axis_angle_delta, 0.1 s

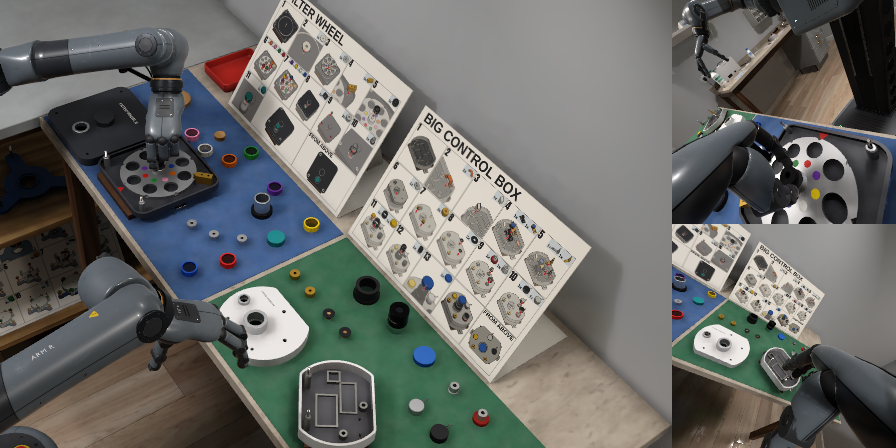R 465 -317 1073, 0 0 -100, 100 0 0, 96, tips 17 -13 122, 29 106 123, 6 107 125, -18 107 121. L 538 274 924, 0 -1 -100, 28 96 -1, 10, tips 16 -28 123, 25 -64 125, 6 -45 63, -14 -43 56. Base. Camera 291 -1117 2180, 30 64 -71, 93 -35 8

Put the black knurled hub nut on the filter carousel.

right position: 0.0 0.0 0.0; rotation: 0.78 0.46 0.43 0.1
left position: 0.0 0.0 0.0; rotation: 0.00 0.00 -1.00 4.0; gripper: 0.0; thumb: 0.1 -0.7 -0.1; index: -0.1 0.9 -0.2; middle: 0.0 0.0 0.0; ring: 0.0 0.0 0.0
base: 0.0 0.0 0.0
